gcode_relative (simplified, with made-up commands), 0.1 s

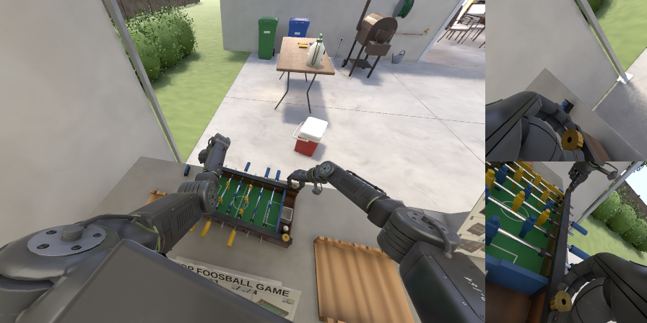R 604 -45 102, 0 0 -100, 31 95 0, 22, tips 13 22 105, 20 56 105, 5 56 105, -8 34 55, -18 33 50. L 589 404 104, 0 0 -100, 1 -100 0, 21, tips 13 -21 105, 20 -56 106, 6 -55 106, -8 -34 55, -18 -32 50. Base. Camera 128 29 749, 62 24 -75, 36 -93 0

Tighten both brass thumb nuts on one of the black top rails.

T1 G91 G1 X0.7 Y0.2 Z0.0 A0.0 B0.0 C-2.1 S19.7
T1 M100 (middle) 0.0 2.8 0.1
T2 G91 G1 X0.0 Y0.0 Z0.0 A0.0 B0.0 C-1.3 S5.3
T2 M100 (thumb) 0.0 -1.0 0.0
T2 M100 (index) 0.0 -2.5 0.1
T2 M100 (middle) 0.0 -4.0 0.3
